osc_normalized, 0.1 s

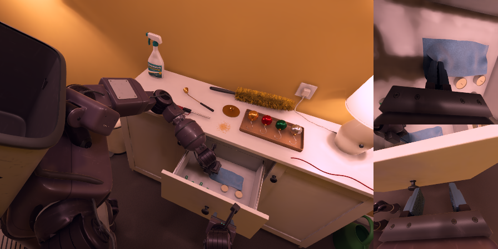R 662 -222 150, 50 49 -71, 71 -71 1, 56. L 780 57 38, 39 6 -92, 60 -77 20, 2. Camera 360 -423 972, 31 64 -71, 93 -36 8

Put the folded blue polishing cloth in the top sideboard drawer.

[0.000, -0.002, 0.000, 0.000, 0.000, -0.001, -0.18, 0.003, 0.001, -0.026, 0.048, 0.051, 0.029, 1.00]
